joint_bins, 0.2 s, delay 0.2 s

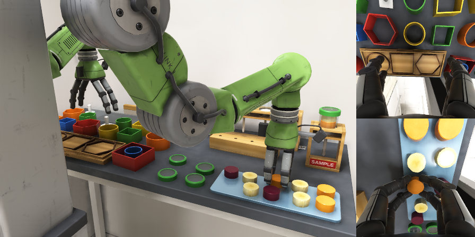R joints 25 -31 51 80 137 124 -68, 361 -328 27, 0 0 -100, -100 0 0, 14, tips 18 -16 146, 18 15 146, -18 14 146, -18 -14 146. L joints 12 -35 69 80 116 153 -166, 394 263 138, 0 0 -100, 0 -100 0, 126, tips 18 74 147, 18 -74 147, -18 -74 147, -18 74 147. Torso joints 815. Base. Camera -295 -391 387, 85 43 -31, 44 -90 -2

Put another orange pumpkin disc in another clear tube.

128 122 140 131 119 142 119 1 128 127 128 128 129 128 128 129 128 128 127 128 128 128 128 128 128 128 128 255 128 128 128 128 128 128 128 128 128 128 128 128 128 128 128 128
